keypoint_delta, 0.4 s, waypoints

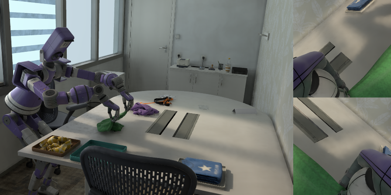R -183 654 1856, 1 100 0, 100 -1 -9, 0, tips 10 39 124, 19 51 126, 3 52 127, -13 47 122. L -108 654 2093, 1 100 -1, -87 1 50, 0, tips 16 -40 126, 19 -53 126, 5 -49 127, -12 -47 122. Base. Camera 782, 1 26 97, 100 -6 0

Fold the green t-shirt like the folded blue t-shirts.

R491432505538499498537493501t508523490i501486493m502489494r501501500 L493433514530500481529494479t502470488i501518493m500509495r500500500 B500500500
